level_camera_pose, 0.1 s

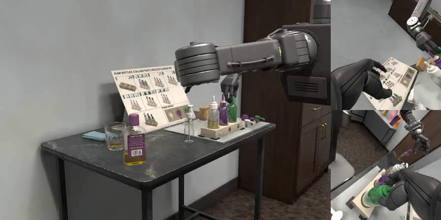R 286 257 1459, 1 100 2, -57 3 -82, 25, tips 13 21 104, 21 58 105, 4 58 104, -8 33 51, -18 33 46. L 83 174 1278, -7 77 64, 8 64 -76, 25, tips 6 -21 104, 17 -79 105, 5 -37 53, -9 -36 47, -17 -35 42. Base. Camera 397, 0 20 98, 100 1 0
R571564615501600502443503418025t500500500i500500500m500500500r500500500l500500500 L521544569493577564508564424025t500500500i500500500m500500500r500500500l500500500 B500500500

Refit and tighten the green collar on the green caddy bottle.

R571565615501600501411501455011t500513497i498492498m501494499r500500498l500501498 L520544570493577564508564424025r500501500
